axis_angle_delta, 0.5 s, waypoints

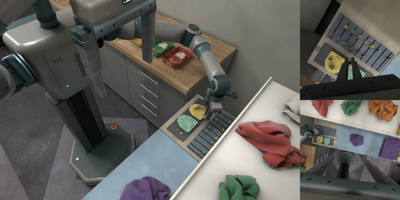R 520 -54 650, 0 0 -100, 0 -100 0, 128. L 622 388 78, 0 0 -100, 63 -77 0, 13. Base. Camera 750 -243 914, -41 48 -77, 76 65 0

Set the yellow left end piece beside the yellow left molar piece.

right position: 0.0 0.0 0.0; rotation: 0.70 -0.64 -0.32 0.1
left position: -3.5 7.4 -0.7; rotation: 0.00 0.00 -1.00 42.7; gripper: 0.8
base: 0.0 0.0 0.0
